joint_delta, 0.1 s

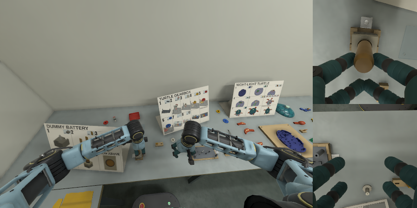R joints 31 50 -61 126 50 -93 -25, 332 -163 147, 0 0 -100, 0 100 0, 48, tips 19 -32 131, 19 32 131, -19 32 131, -19 -32 131. L joints 42 28 -73 102 48 -90 -108, 386 69 103, 0 0 -100, 100 9 0, 16, tips 19 15 130, 19 -17 131, -19 -6 127, -19 5 127. Torso joints 840. Base. Camera 134 -7 741, 70 -5 -72, -8 -100 0

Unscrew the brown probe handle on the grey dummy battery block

R500500500500500500500501t500499500i500500500m500500500r500500500 L473488540486480484675485t500483493i500527487m500514493r500486493 B500500500
